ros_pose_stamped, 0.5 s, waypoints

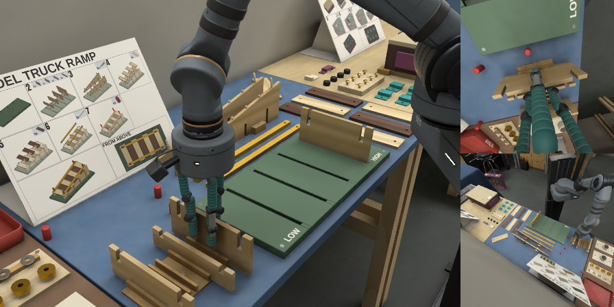R 525 44 42, -1 0 -100, -99 17 1, 34. Base. Camera 487 691 572, -1 -87 -50, -100 1 0
pose: {position: {x: 0.5248, y: 0.0439, z: 0.0421}, orientation: {x: 0.645, y: -0.764, z: -0.002, w: 0.002}}
gripper: {position: 0.0344}
base: {forward: 0.0000, left: 0.0000, turn_left: 0.000}

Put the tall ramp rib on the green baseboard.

pose: {position: {x: 0.5251, y: 0.0439, z: 0.0321}, orientation: {x: 0.645, y: -0.764, z: 0.000, w: 0.001}}
gripper: {position: 0.0004}
base: {forward: -0.0001, left: -0.0002, turn_left: 0.000}
